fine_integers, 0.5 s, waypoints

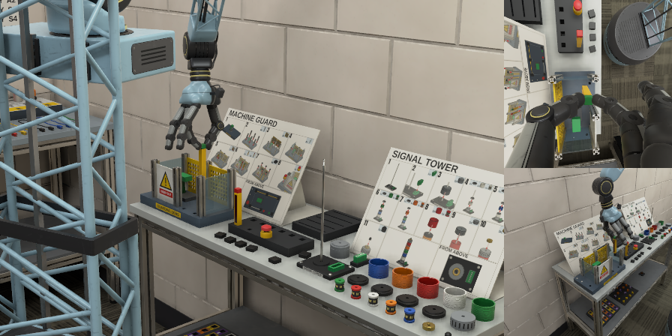R 730 166 237, -19 -15 -97, -90 42 11, 9, tips 0 -17 175, 30 95 176, 0 16 177, -30 95 176. Camera -1179 -1018 802, 85 45 -28, 47 -88 0
72989,16572,23704,15700,-24389,282,945,0,-1693,17493,3034,9488,17571,0,1581,17692,-3034,9468,17621

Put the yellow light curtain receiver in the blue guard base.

72945,16726,18918,16378,-24047,517,0,0,171,16619,3034,9565,17562,0,-1412,16193,-3034,9412,17581
